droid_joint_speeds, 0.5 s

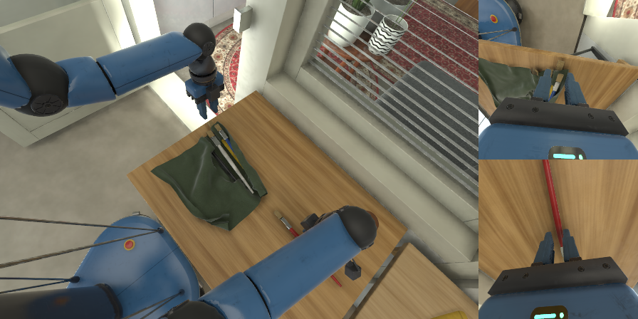R joints 10 18 64 4 -83 -101, 531 -283 34, 0 7 -100, -100 0 0, 21. L joints -2 21 67 8 -88 -88, 560 168 75, -1 -14 -99, 100 0 -1, 30. Torso joints 785. Base. Camera 293 -200 679, 35 27 -90, 76 -65 9

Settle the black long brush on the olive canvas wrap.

[-0.22, -0.08, 0.29, -0.03, -0.20, 0.27, 0.78, 0.00, 0.00, 0.00, 0.00, 0.00, 0.00, 0.69, 0.000, 0.000, 0.000, 0.000]
